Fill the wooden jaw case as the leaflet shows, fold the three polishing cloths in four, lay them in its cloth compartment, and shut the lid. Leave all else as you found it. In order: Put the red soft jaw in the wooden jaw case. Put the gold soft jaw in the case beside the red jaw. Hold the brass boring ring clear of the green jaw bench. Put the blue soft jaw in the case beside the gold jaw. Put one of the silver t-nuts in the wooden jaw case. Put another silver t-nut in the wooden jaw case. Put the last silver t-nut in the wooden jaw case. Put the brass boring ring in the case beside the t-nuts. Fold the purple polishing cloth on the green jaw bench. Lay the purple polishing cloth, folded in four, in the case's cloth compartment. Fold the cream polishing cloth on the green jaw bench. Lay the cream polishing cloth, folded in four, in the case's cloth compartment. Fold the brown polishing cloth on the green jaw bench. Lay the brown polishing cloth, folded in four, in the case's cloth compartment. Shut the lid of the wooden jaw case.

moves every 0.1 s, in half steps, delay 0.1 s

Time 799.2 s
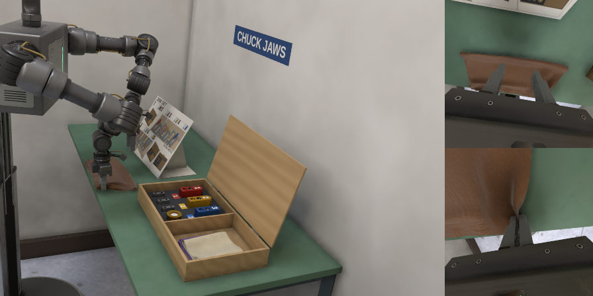C521 R405722673505599509548505413003e433626621 L422693718500600500542500409050e426590769

R502498499520506489500 L512514472500498500500
R502498499520506489500 L517518465
R502496499520504489500 L518522459
R500496500517504491500 L519524456500498500500
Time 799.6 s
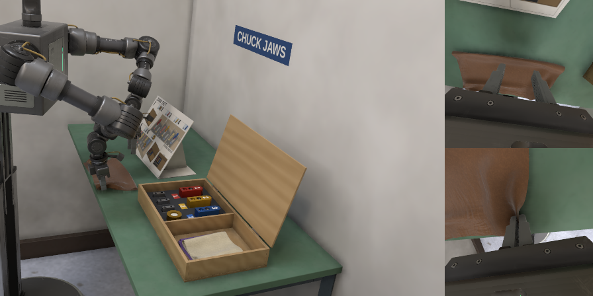C521 R405722673512598519546511412003e434627616 L424695714500600500542500409050e427592765

R500496500515504492500 L519522456
R500496500512504493500 L519522456500496500500
R500496500510504495500 L521522458
L521524456
